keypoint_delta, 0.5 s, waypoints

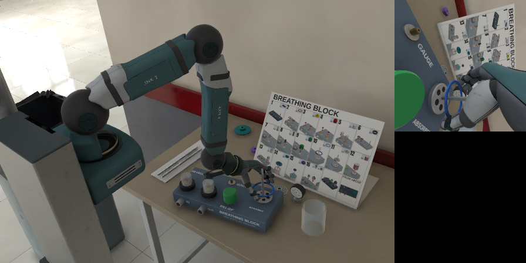R 113 900 1006, 46 85 -27, 58 -5 81, 72, tips 15 4 125, 21 91 125, 4 90 125. Base. Camera 996, -6 54 84, 99 12 0

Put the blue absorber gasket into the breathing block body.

R499517500503500504498500497t500502500i500499500m500500500
